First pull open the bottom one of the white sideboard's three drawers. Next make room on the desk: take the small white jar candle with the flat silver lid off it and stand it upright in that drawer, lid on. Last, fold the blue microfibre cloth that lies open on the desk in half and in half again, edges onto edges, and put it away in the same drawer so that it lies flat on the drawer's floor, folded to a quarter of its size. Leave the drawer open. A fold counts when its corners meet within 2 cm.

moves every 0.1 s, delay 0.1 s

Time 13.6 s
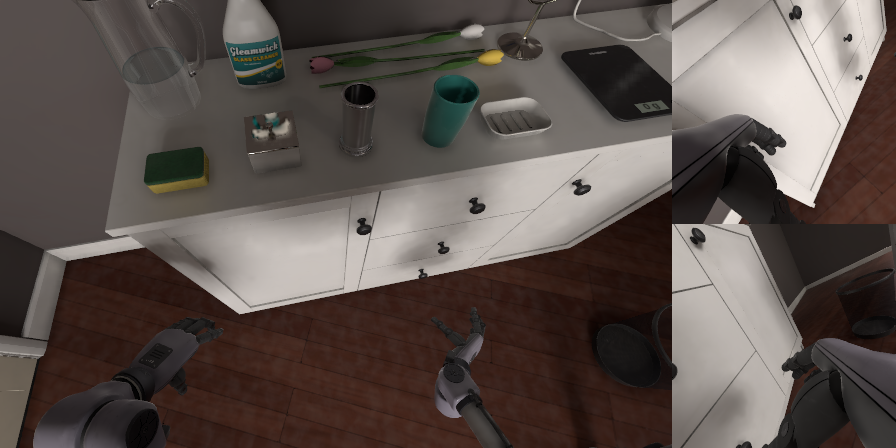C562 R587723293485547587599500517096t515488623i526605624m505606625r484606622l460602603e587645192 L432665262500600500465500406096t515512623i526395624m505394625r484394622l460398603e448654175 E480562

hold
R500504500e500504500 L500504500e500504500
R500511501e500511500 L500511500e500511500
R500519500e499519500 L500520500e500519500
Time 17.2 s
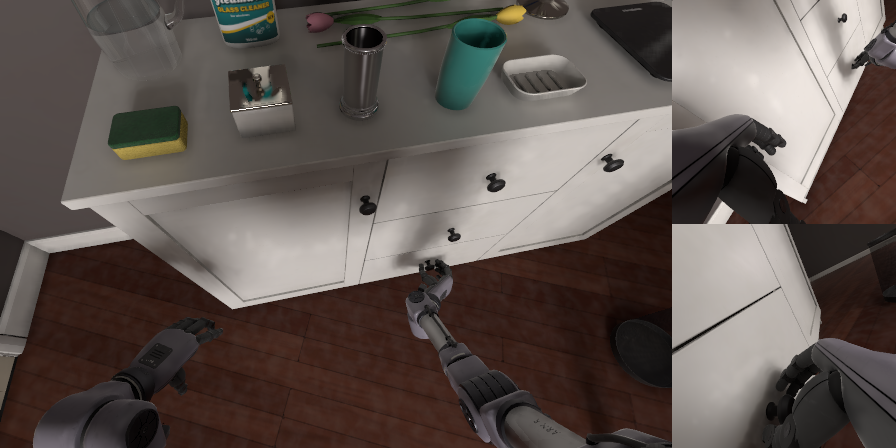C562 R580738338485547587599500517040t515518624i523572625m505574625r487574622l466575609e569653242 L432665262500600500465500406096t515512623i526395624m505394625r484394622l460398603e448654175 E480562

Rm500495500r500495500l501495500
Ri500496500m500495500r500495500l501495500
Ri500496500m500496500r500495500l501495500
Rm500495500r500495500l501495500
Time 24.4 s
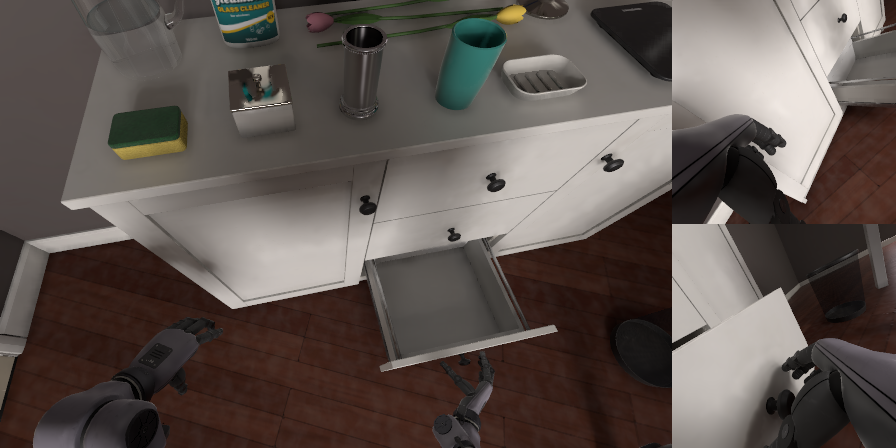C562 R593738264485547587599500517096t515488623i526605624m505606625r484606622l460602603e579644186 L432665262500600500465500406096t515512623i526395624m505394625r484394622l460398603e448654175 E480562

hold
R500499499
R501498498
R503496493
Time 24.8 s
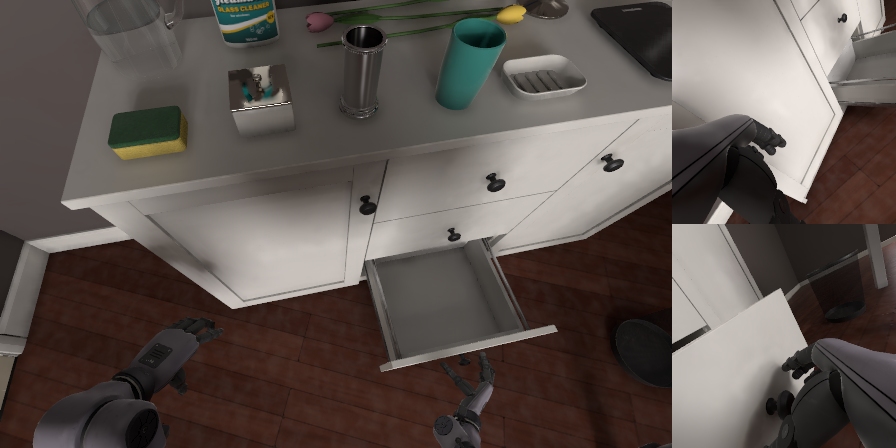C562 R593738264485547587599500517096t515488623i526605624m505606625r484606622l460602603e580644186 L432665262500600500465500406096t515512623i526395624m505394625r484394622l460398603e448654175 E480562

R506493487
R509491481
R510489479
R509490480
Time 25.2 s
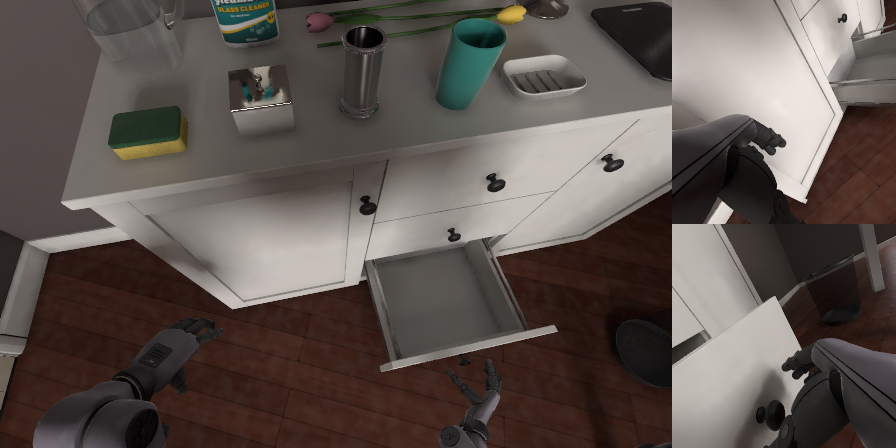C562 R595735259485547587599500517096t515488623i526605624m505606625r484606622l460602603e581641181 L432665262500600500465500406096t515512623i526395624m505394625r484394622l460398603e448654175 E480562

R507493485
R503496492
R501498498
hold
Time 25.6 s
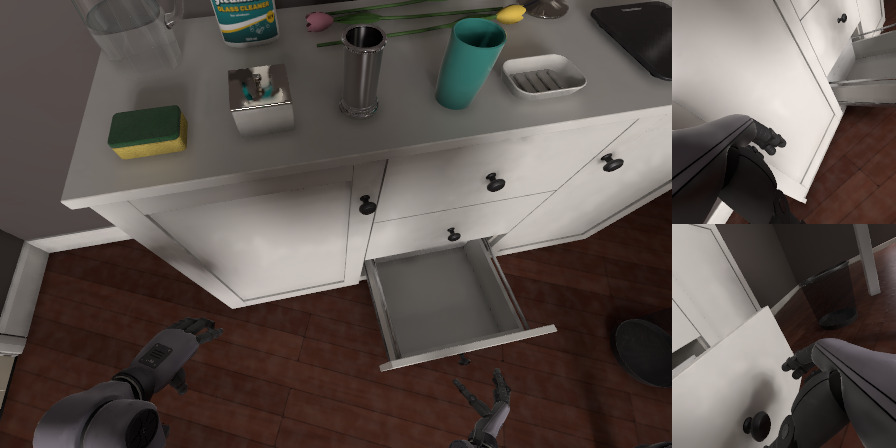C562 R598732253485547587599500517096t515488623i526605624m505606625r484606622l460602603e583637177 L432665262500600500465500406096t515512623i526395624m505394625r484394622l460398603e448653175 E480562

hold
hold
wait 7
R500499500 L500499500
R500496500e500495500 L500496500e500496500
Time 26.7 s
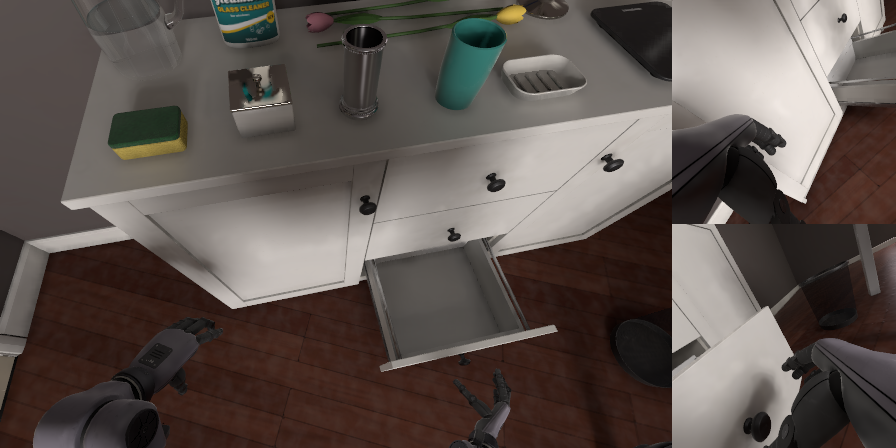C562 R598732253485547587599500517096t515488623i526605624m505606625r484606622l460602603e584637176 L432665262500600500465500406096t515512623i526395624m505394625r484394622l460398603e448654175 E480562

R500492500e500491500 L500492500e500491500
R500488500e500488501 L500488500e500487499
R500486500e500485501 L500486500e500485500
R500482500e500482500 L500482500e500482500
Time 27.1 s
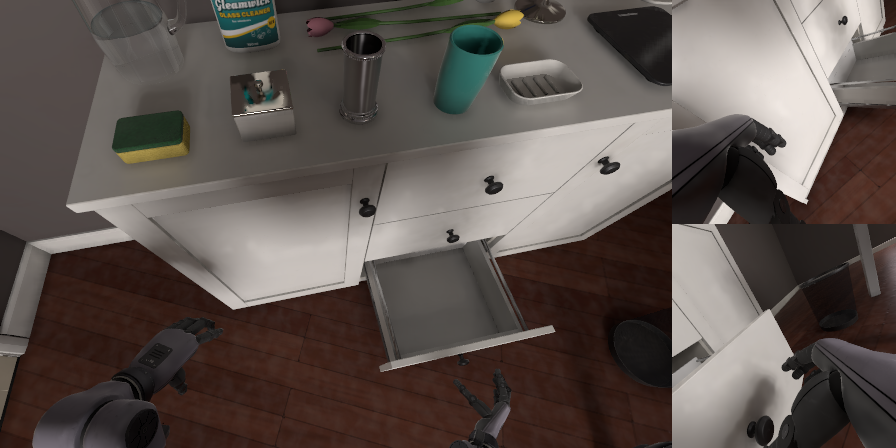C562 R598732253485547587599500517096t515488623i526605624m505606625r484606622l460602603e584637176 L432665262500600500465500406096t515512623i526395624m505394625r484394622l460398603e448654175 E480562

R500479500e500479499 L500480500e500480500
R500476500e501477498 L500476500e499478501
R500473500e502474497 L500473500e498478502
R500474500e502475497 L500473500e498478502
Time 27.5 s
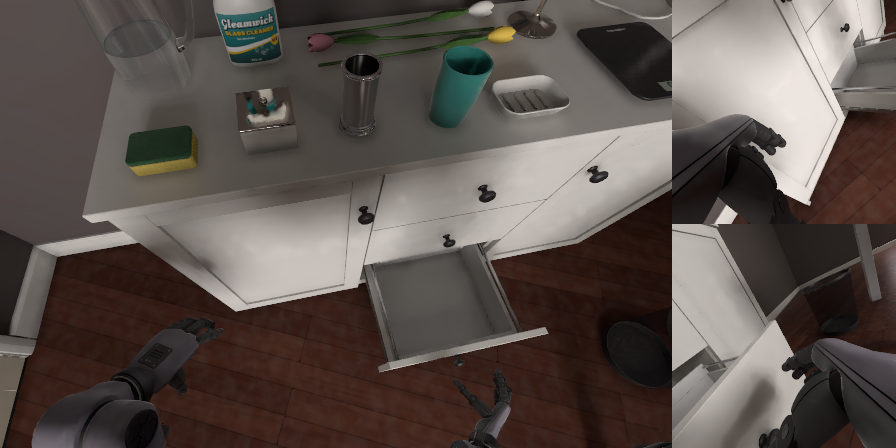C562 R598731253485547587599500517096t515488623i526605624m505606625r484606622l460602603e584635176 L432665262500600500465500406096t515512623i526395624m505394625r484394622l460398603e448652175 E480562

R500478500e501478499 L500478500e499479500
R500479500e500479500 L500480500e500479500
R500479500e500479501 L500480500e500479500
R500479500e500479500 L500478500e500478500
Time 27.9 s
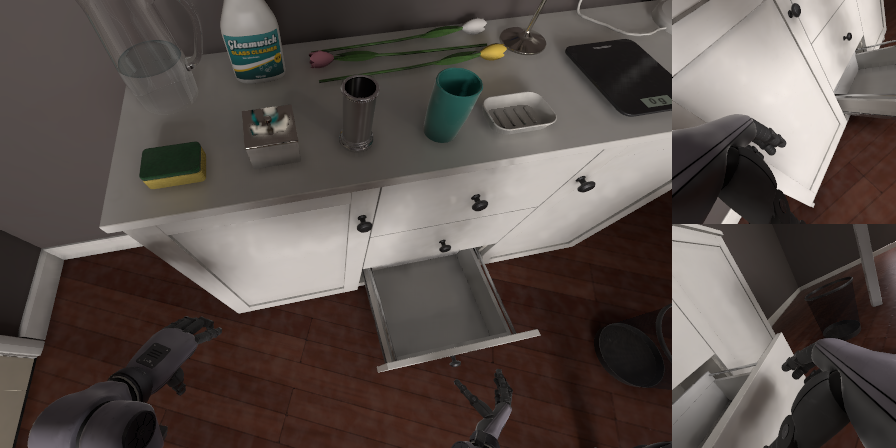C562 R598730253485547587599500517096t515488623i526605624m505606625r484606622l460602603e584636175 L432663262500600500465500406096t515512623i526395624m505394625r484394622l460398603e448654175 E480562

R500478500e500478500 L500478500e500478500
R499477501e500478500 L500477500e500478500
R500479500e500479501 L500479500e500478500
R500479500e500478500 L500478500e500478500
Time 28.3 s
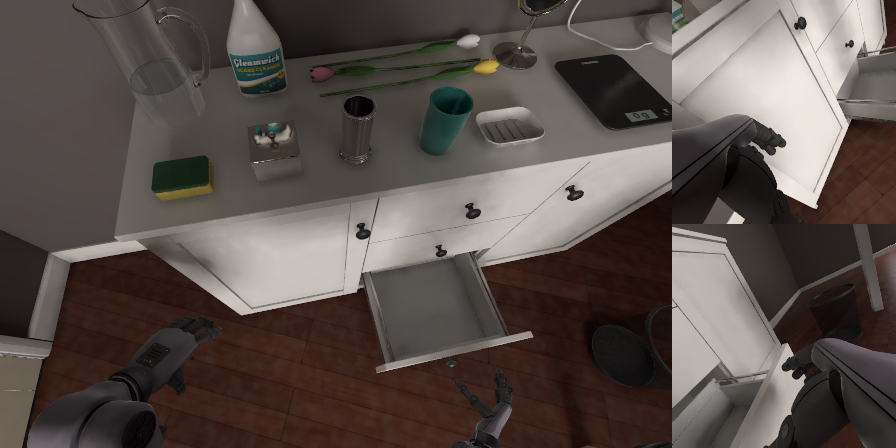C562 R598730253485547587599500517096t515488623i526605624m505606625r484606622l460602603e584636175 L432663262500600500465500406096t515512623i526395624m505394625r484394622l460398603e448654175 E480562

R500479500e500478500 L500479500e500478500
R500479500e500479500 L500479500e500478500
R500480500e500480501 L500481500e501479499
R500477500e501478499 L500478500e500478500
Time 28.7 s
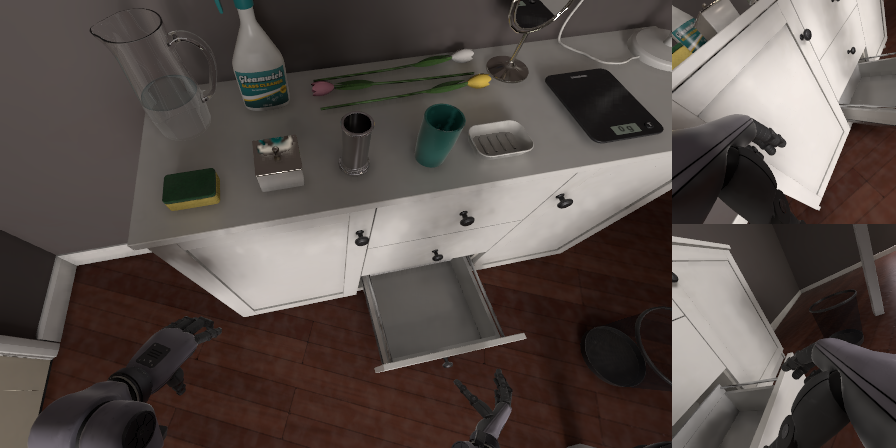C562 R598730253485547587599500517096t515488623i526605624m505606625r484606622l460602603e584636175 L432663262500600500465500406096t515512623i526395624m505394625r484394622l460398603e448654175 E480562

R500478500e500478500 L500478500e500478500
R500479500e500478501 L500478500e500478500
R500479500e500479501 L500479500e501478500
R500478500e501478499 L500478500e500479500
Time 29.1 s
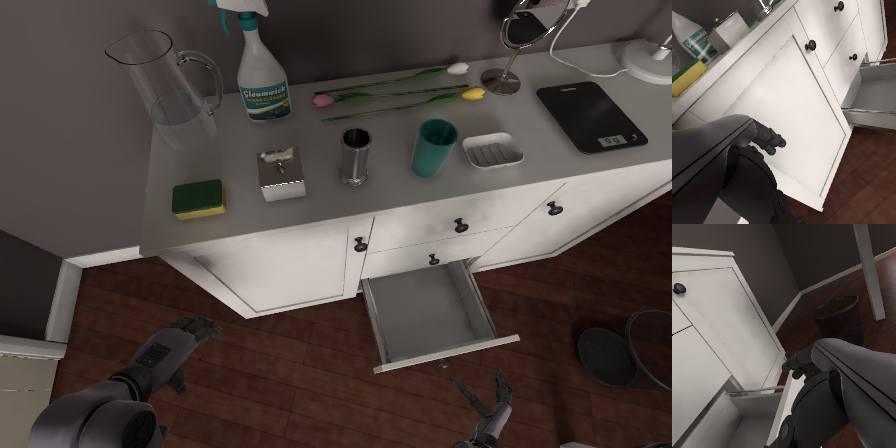C562 R598730253485547587599500517096t515488623i526605624m505606625r484606622l460602603e584636175 L432663262500600500465500406096t515512623i526395624m505394625r484394622l460398603e448654175 E480562

R500478500e501478499 L500478500e499479500
R500478500e500478500 L500478500e500478500
R500480500e500479501 L500480500e501478499
R500478500e500478500 L500478500e500478500
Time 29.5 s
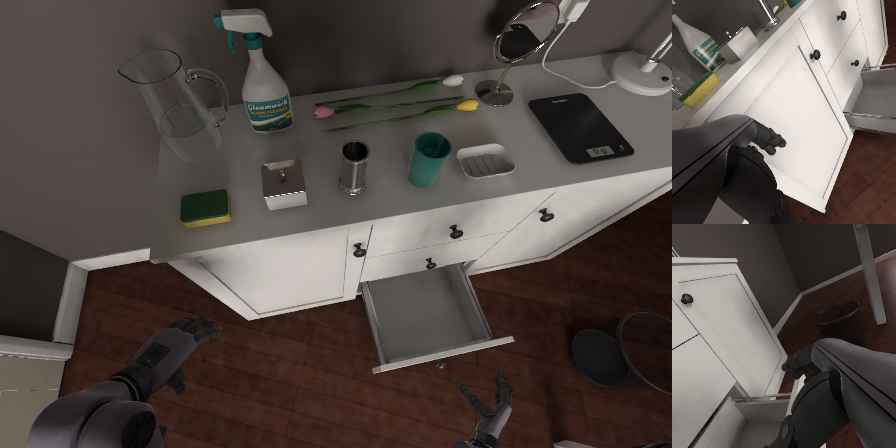C562 R598730253485547587599500517096t515488623i526605624m505606625r484606622l460602603e584636175 L432663262500600500465500406096t515512623i526395624m505394625r484394622l460398603e448654175 E480562

R500478500e500478500 L500478500e500478500
R500477500e500477500 L500477500e500478500
R500478500e500478500 L500478500e500478500
R500479500e500479500 L500479500e500479500
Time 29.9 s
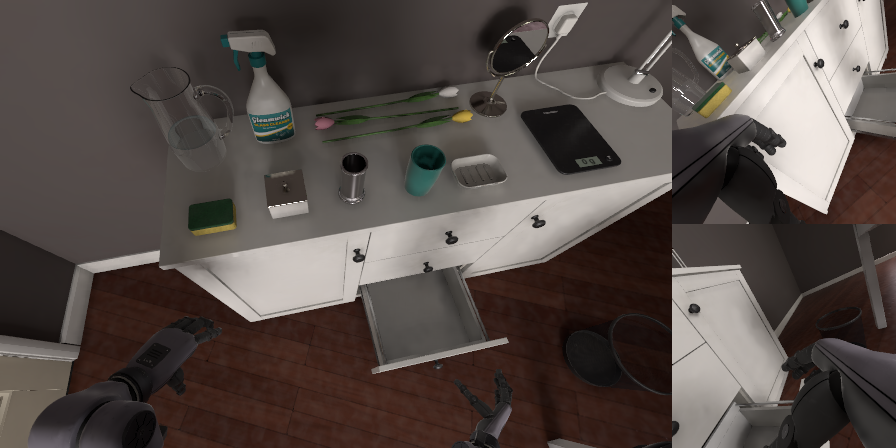C562 R598730253485547587599500517096t515488623i526605624m505606625r484606622l460602603e584636175 L432663262500600500465500406096t515512623i526395624m505394625r484394622l460398603e448654175 E480562

R500479500e500479500 L500479500e500479500
R500479500e500479500 L500479500e500479500
R500478500e500478500 L500478500e500478500
R500479500e500479501 L500479500e500478500
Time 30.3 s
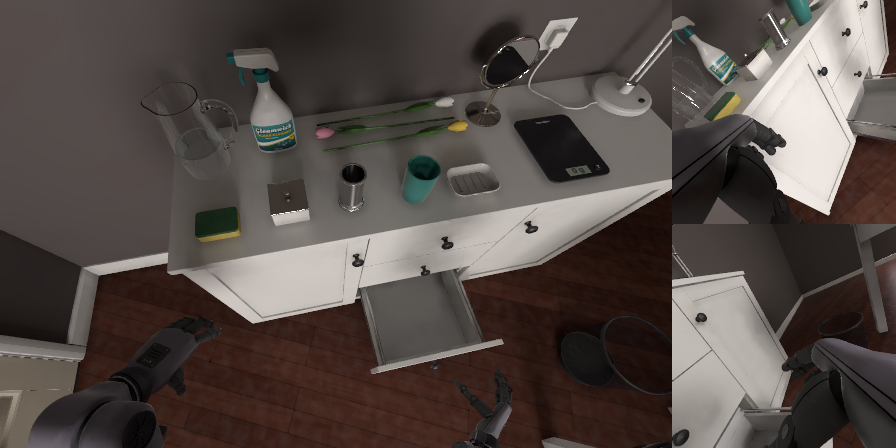C562 R598730253485547587599500517096t515488623i526605624m505606625r484606622l460602603e584635175 L432663262500600500465500406096t515512623i526395624m505394625r484394622l460398603e448652175 E480562

R500479500e500479500 L500479500e500479500
R500479500e500479500 L500479500e500479500
R500479500e500479500 L500479500e500479500
R500480500e500480501 L500480500e500479500
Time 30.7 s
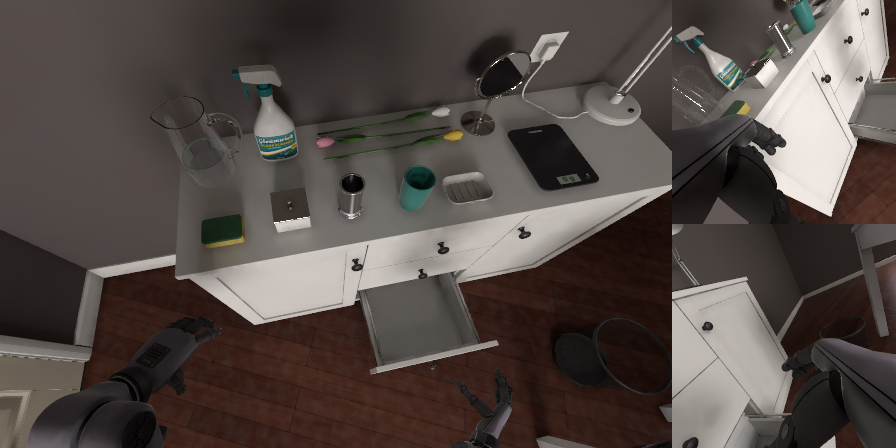C562 R598730253485547587599500517096t515488623i526605624m505606625r484606622l460602603e584636175 L432663262500600500465500406096t515512623i526395624m505394625r484394622l460398603e448654175 E480562

R500479501e500479500 L500479500e500479500
R500479500e500479500 L500479500e500479500
R500481500e500480501 L500481500e501479499
R500483500e498481503 L500483500e502478498
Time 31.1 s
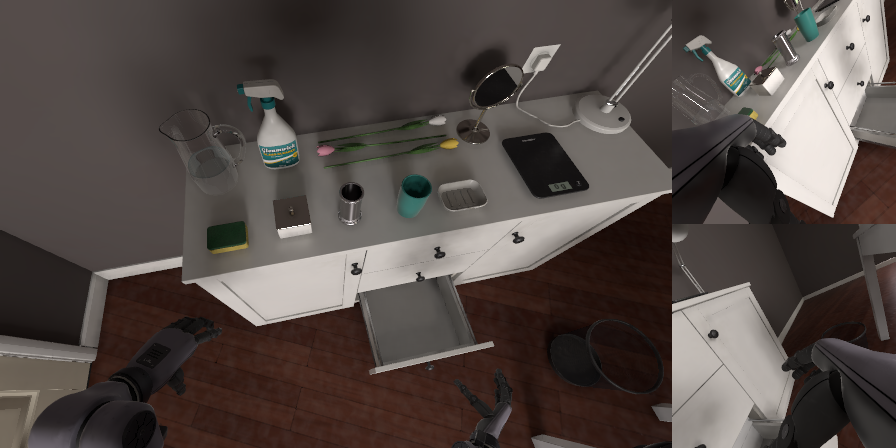C562 R598730253485547587599500517096t515488623i526605624m505606625r484606622l460602603e584636175 L432663262500600500465500406096t515512623i526395624m505394625r484394622l460398603e448654175 E480562

R500486500e497484505 L500486500e503480498
R499489500e498488503 L500489500e502485499
R500493500e500492500 L500493500e500492500
R500496500e501496499 L500496500e499497500
